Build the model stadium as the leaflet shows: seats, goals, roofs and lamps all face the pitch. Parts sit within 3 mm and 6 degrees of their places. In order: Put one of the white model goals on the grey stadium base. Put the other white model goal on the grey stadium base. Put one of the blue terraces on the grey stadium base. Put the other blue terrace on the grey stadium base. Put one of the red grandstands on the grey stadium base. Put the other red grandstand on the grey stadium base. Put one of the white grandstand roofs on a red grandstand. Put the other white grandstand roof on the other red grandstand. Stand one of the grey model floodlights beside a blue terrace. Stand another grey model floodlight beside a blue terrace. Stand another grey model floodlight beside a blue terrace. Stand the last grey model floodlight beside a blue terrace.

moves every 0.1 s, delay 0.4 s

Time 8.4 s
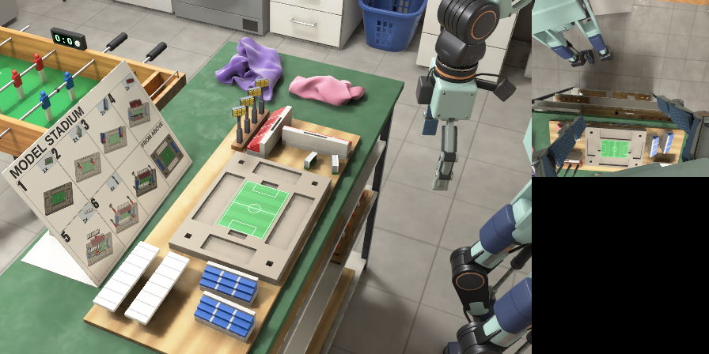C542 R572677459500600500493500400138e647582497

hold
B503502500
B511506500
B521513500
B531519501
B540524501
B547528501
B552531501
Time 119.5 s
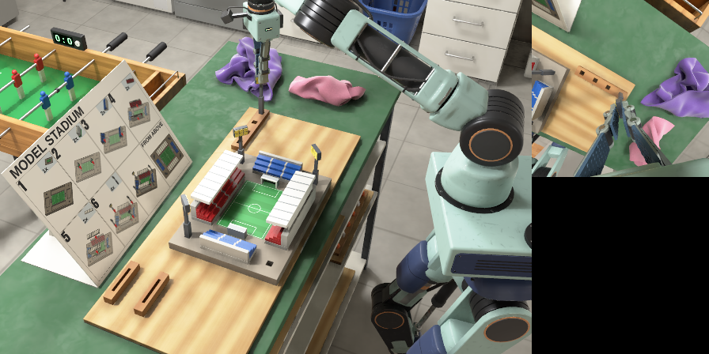C542 R494712587500600501462499593009e526630505

R502487451502468499500
R502495449502466498500
R502498448502466498500
R501499448502466498500
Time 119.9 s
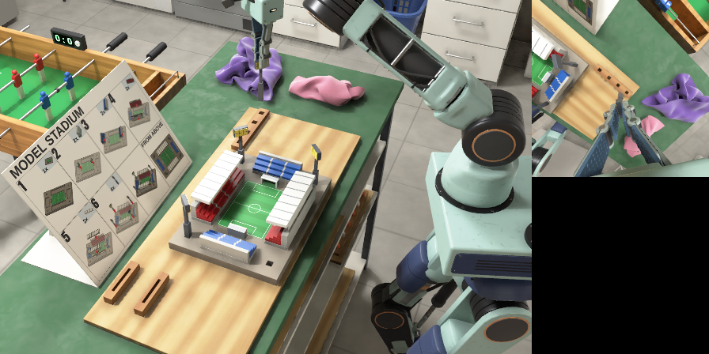C542 R495697574498600503438497578009e529617492

R501498449502466498500
R502498449502466498500e530477469
R503498449502466498500e532478473
R502498448502466497500
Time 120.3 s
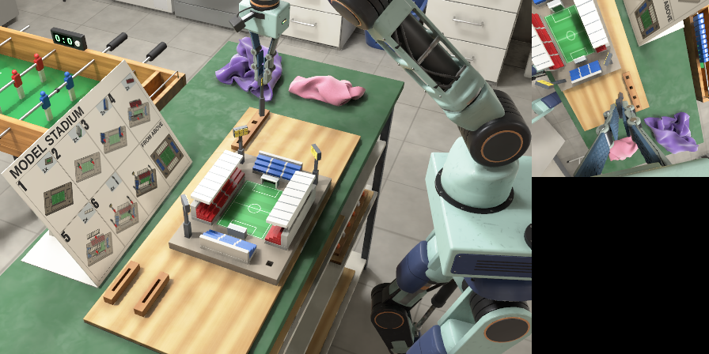C542 R496696552497600506407495537009e539603473

R502498449503467497500
R502498448503466497500
R503498448503466497500
R502498449503467496500
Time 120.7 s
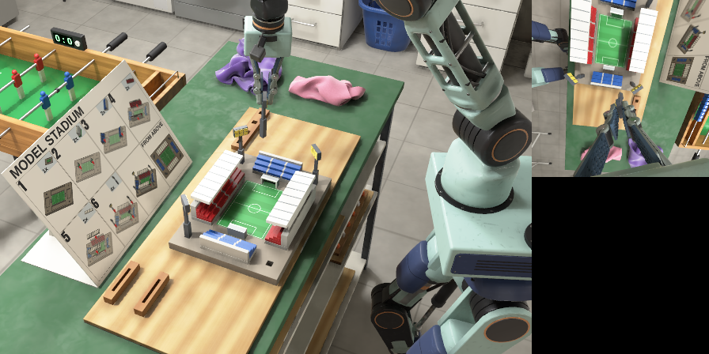C542 R497695529496600509401497485009e554593461

R502498448503467496500
R502498448503467496500
R502498448503466496500e521494500
R501498447503466495500e516496499
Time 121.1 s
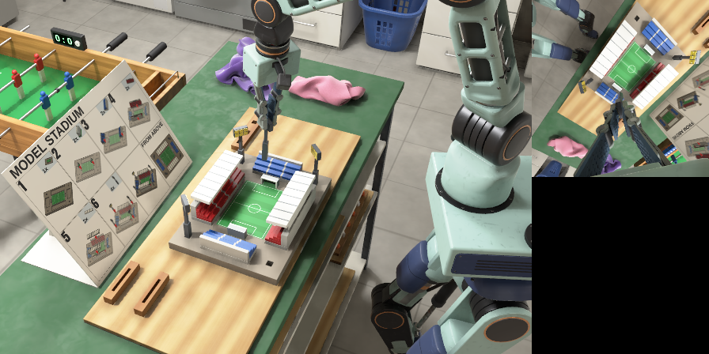C542 R499694506495599513422504438009e570586457

R502499445503467495500e513498499
R502500448504468495500
R502502450504467495500
R501507453503469495500
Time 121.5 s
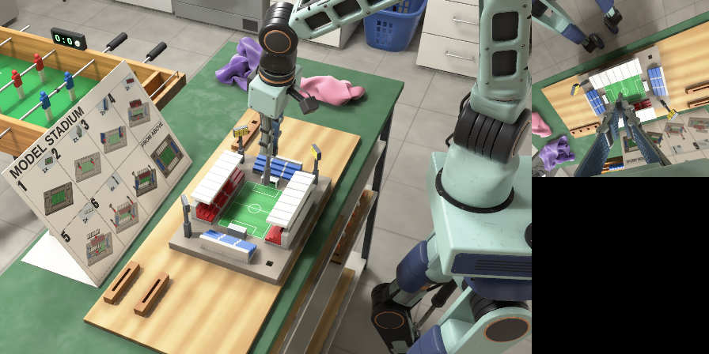C542 R500693483494599516464512408009e581583458

R501513459503474495500
R501521469502480497500
R501527479501486498500
R501529489500492499500
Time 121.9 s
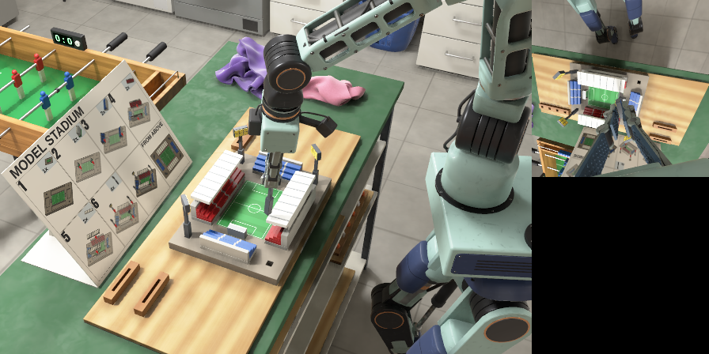C542 R501694461492598519512519403009e583583455

R500528494500496500500
R501522497
R501514500
R500507500
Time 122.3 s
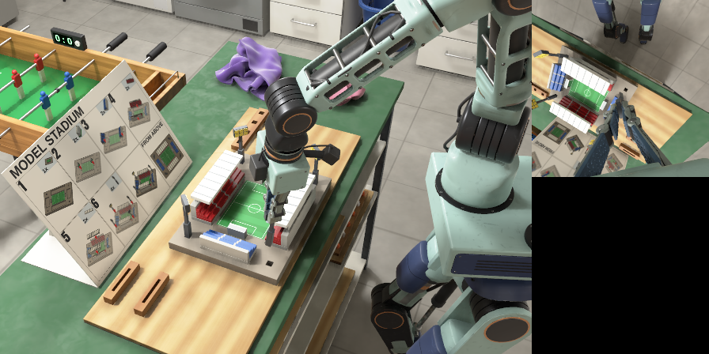C542 R502705451492598520535522409009e578586447

hold
R500501500
R500501501
hold
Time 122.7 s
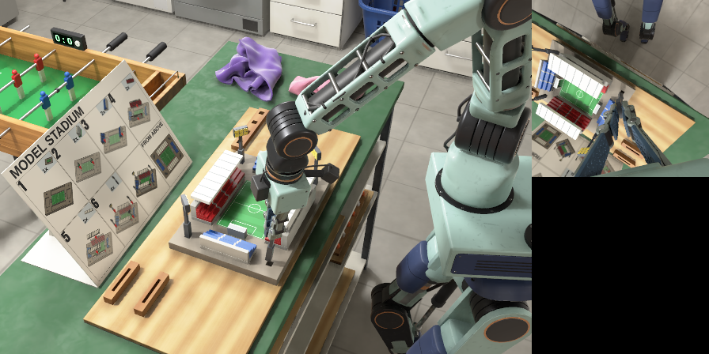C542 R502712450491598520536522409009e575588443

hold
hold
R500501500500500499500
R500502500
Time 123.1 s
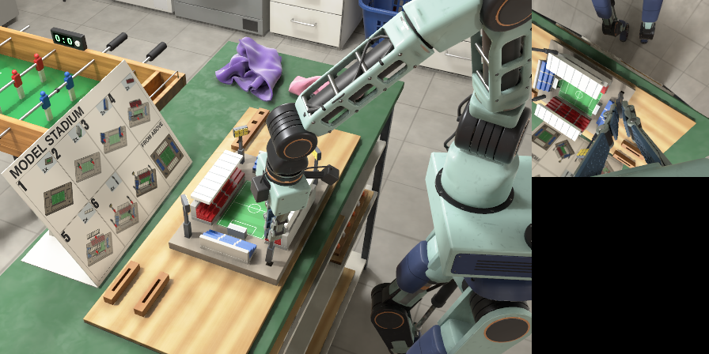C542 R502713451491598520536521409009e575588443

R500503500
R500503500
R501503499
R501502497
R501501496499500499500
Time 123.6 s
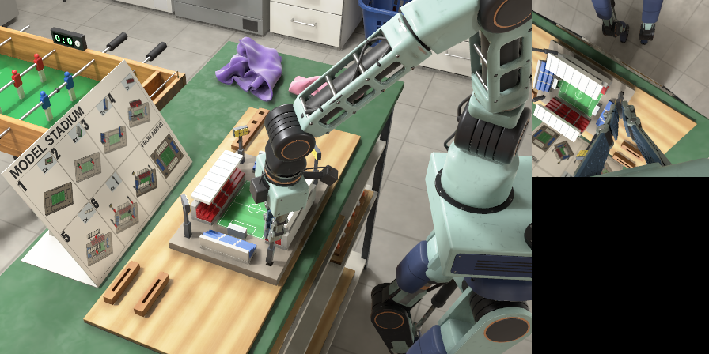C542 R502713451492598520536521409009e574589443

R501501498497500499500
R500501501496500499500
R500500503495500498500
R499500504495500497500
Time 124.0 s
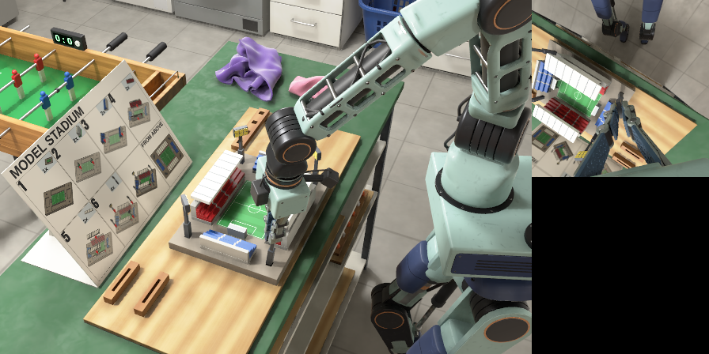C542 R502714450493598520536521409009e574589442

R498500504495500497500
R499500504495500498500
R499501504495500498500
R499501505495500498500
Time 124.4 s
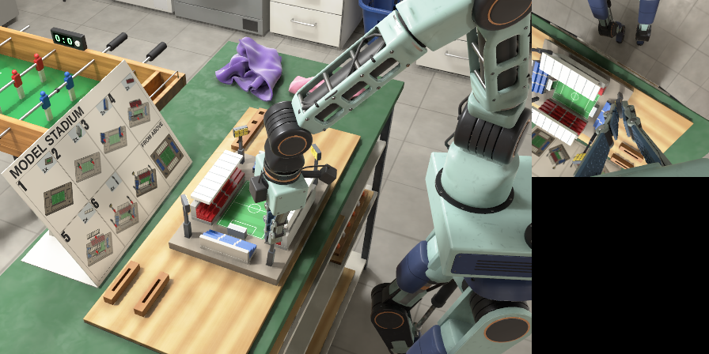C542 R502714451494599514537515408009e573589445

R498501505496500498500
R498501505496500498500
R498501505496500498500
R498501505496500498500
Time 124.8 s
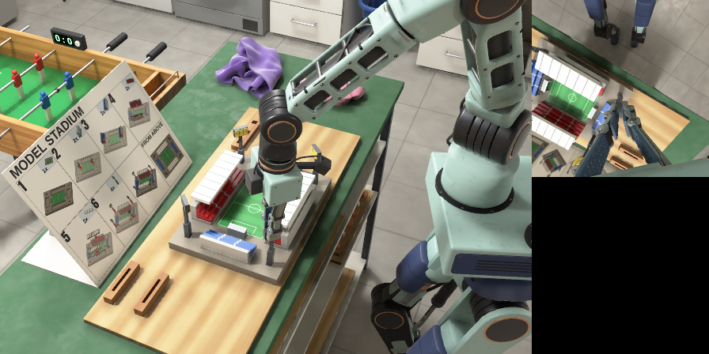C542 R501715453497600507537507407009e570588448

R499501505496500499500
R499503504
R499504502
R500505501
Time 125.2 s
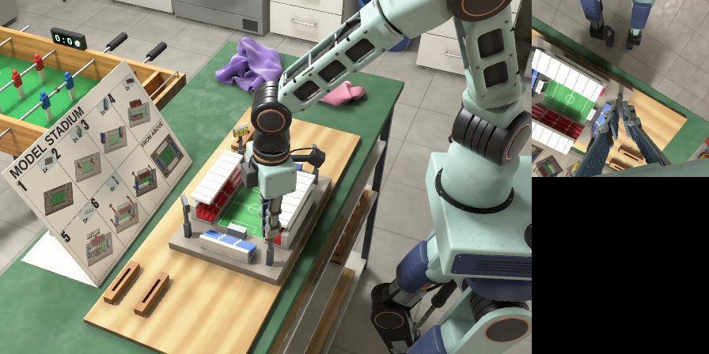C542 R500715455500600501537501407009e567589451

R500505501
hold
hold
R500501500501500500524
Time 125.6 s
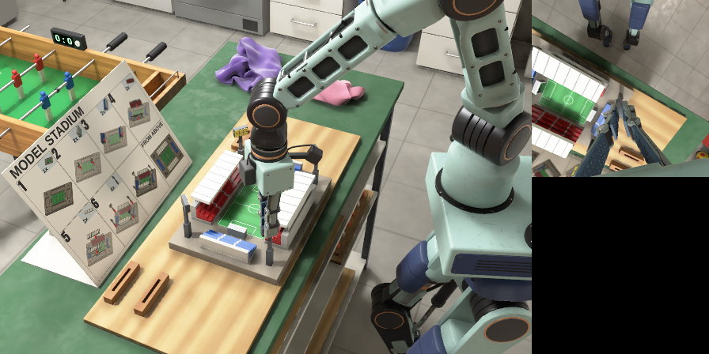C542 R500717456500600499537498407009e566589451

hold
hold
hold
hold
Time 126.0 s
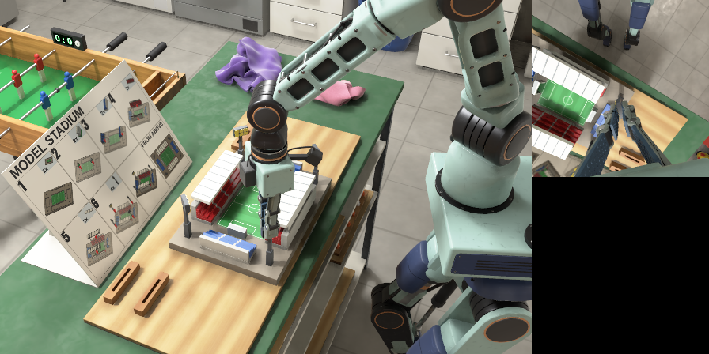C542 R500717456500600499537499407010e565590451

hold
R500501500
R500496500
R500488501
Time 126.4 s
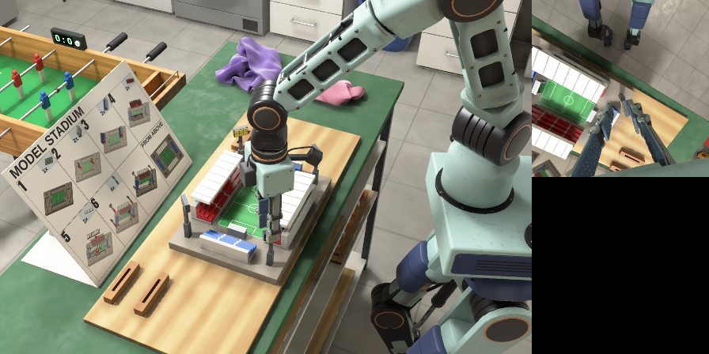C542 R500717456500600499537499407033e565590451

R499474501
R500464500
R500461500e520491509
R501463500
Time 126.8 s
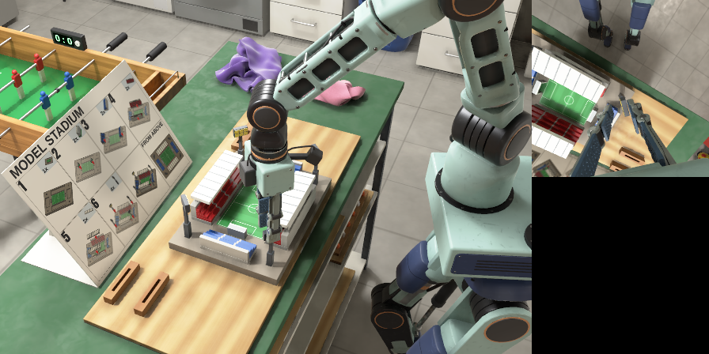C542 R500715457500600499537499407033e567589452

R500471500
R500482500
R500492499
R500498499
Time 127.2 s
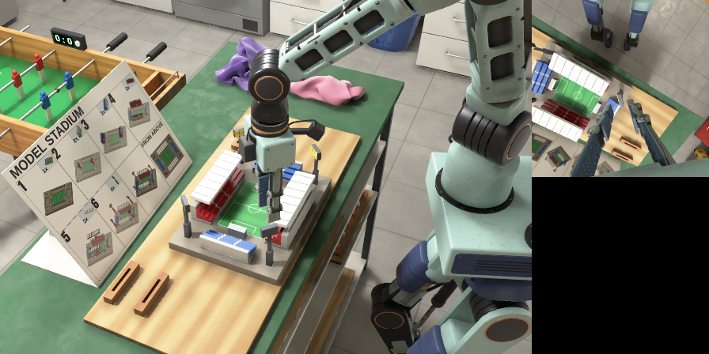C542 R500699456500600499537499407033e576585457

R500500500
hold
R500500500501500500500
R500500500
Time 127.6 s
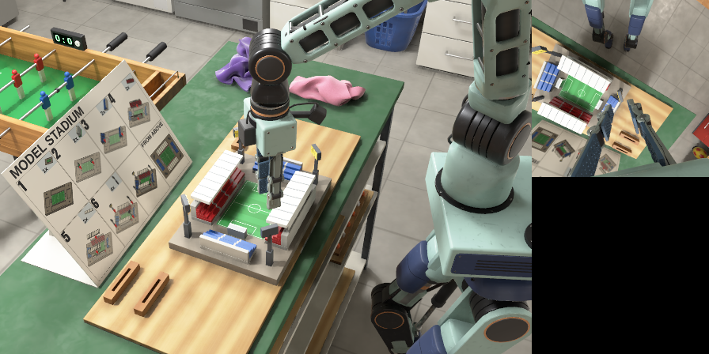C542 R500694456500600499537499407033e578584458

hold
hold
hold
hold
hold
